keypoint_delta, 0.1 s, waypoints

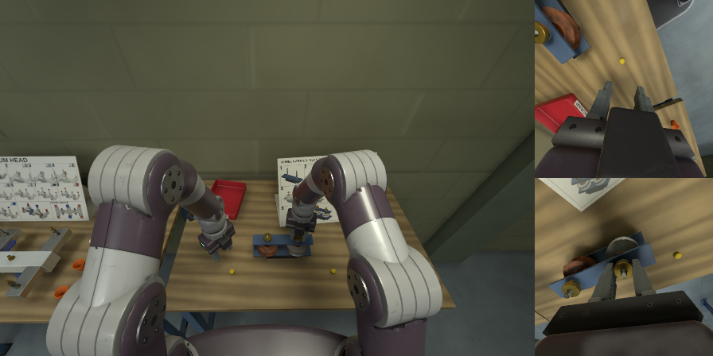R 111 705 430, 0 100 0, 98 0 -22, 31. L -145 663 349, 1 100 1, -65 1 -76, 43. Base. Camera 832, 0 69 72, 100 0 0

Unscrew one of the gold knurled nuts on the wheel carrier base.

R500501500487500494513501509 L500500500501500501500500501 B501501499
